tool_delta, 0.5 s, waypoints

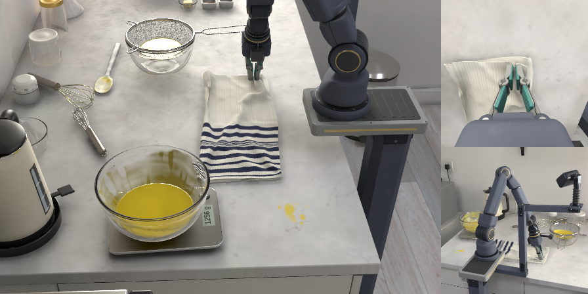R 93 854 1415, -1 97 26, 100 0 4, 2. Camera 879, 0 62 79, 100 0 0

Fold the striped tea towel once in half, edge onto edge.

R511500489500500500498
